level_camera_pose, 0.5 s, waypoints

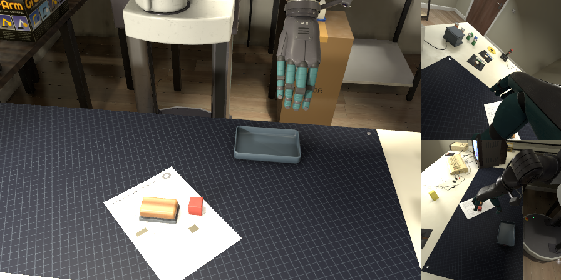R 181 447 652, 0 100 0, -11 0 -99, 86, tips 15 -3 122, 21 97 121, 4 98 123, -12 98 120, -28 97 101. Camera 725, 0 67 75, 100 0 0
R545612413500600500489500401086t500500500i500500500m500500500r500500500l500500500

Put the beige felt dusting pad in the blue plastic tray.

R515612404500600500489500401070t500508500i500491502m500491500r500491500l500496502
